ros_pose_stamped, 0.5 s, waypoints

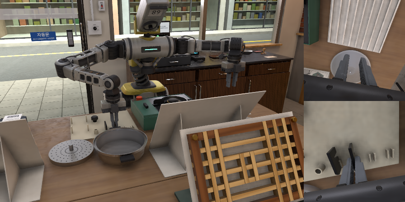R 404 -283 32, 0 0 -100, 1 100 0, 6. L 432 333 174, -1 0 -100, 1 100 0, 24. Base. Camera 1477 -443 564, -89 29 -36, 31 95 -1
right_pose: {position: {x: 0.4045, y: -0.2826, z: 0.0319}, orientation: {x: 0.004, y: 1.000, z: -0.001, w: 0.000}}
right_gripper: {position: 0.0056}
left_pose: {position: {x: 0.4318, y: 0.3335, z: 0.1738}, orientation: {x: -0.007, y: -1.000, z: -0.001, w: 0.003}}
left_gripper: {position: 0.0238}
base: {forward: 0.0000, left: 0.0000, turn_left: 0.000}

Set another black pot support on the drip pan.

right_pose: {position: {x: 0.4033, y: -0.2839, z: 0.0828}, orientation: {x: 0.004, y: 1.000, z: -0.001, w: 0.001}}
right_gripper: {position: 0.0047}
